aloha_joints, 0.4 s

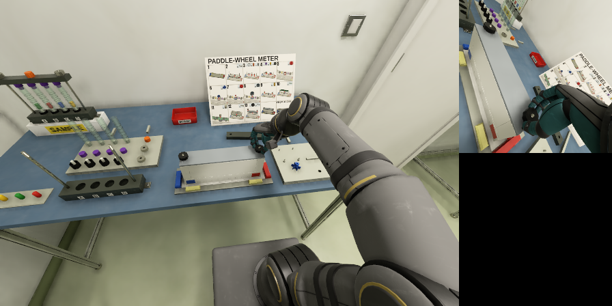R joints -8 -23 -15 119 16 52 -38, 390 7 138, -1 0 -100, 91 42 -1, 22, tips 13 22 104, 21 56 105, 6 57 105. Torso joints 407. Base. Head -7 47. Camera 18 149 529, 68 -8 -73, -12 -99 0
[-0.148, -0.399, -0.267, 2.083, 0.283, 0.914, -0.671, 0.27, 0.013, 0.022, 0.104, 0.021, 0.056, 0.105, 0.006, 0.057, 0.105, 0.407, 0.000, 0.000, 0.000, -0.119, 0.822]

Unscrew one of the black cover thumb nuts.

[-0.371, 0.003, -0.663, 1.716, 0.630, 1.557, -1.796, 0.09, 0.014, 0.041, 0.098, 0.019, 0.047, 0.102, 0.005, 0.047, 0.101, 0.407, 0.000, 0.000, 0.001, -0.118, 0.822]
